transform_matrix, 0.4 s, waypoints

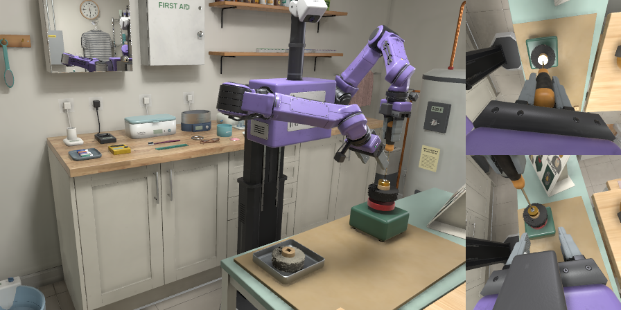R 486 -56 307, 1 71 -71, 100 -2 0, 60. L 454 72 365, 1 1 -100, 96 -29 0, 30. Base. Camera 1137 -1088 657, -77 56 -29, 58 81 2
right matrix: 0.014 1.000 0.012 0.486 0.708 -0.019 0.706 -0.056 0.706 -0.002 -0.708 0.307; gripper: 0.060
left matrix: 0.289 0.957 0.006 0.454 0.957 -0.289 0.007 0.072 0.008 0.003 -1.000 0.365; gripper: 0.030
base: 0.000 0.000 0.000

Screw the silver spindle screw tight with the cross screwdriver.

right matrix: 0.014 1.000 0.013 0.486 0.708 -0.019 0.706 -0.055 0.706 -0.001 -0.708 0.307
left matrix: -0.101 0.995 0.005 0.454 0.995 0.101 0.009 0.073 0.008 0.006 -1.000 0.366; gripper: 0.021
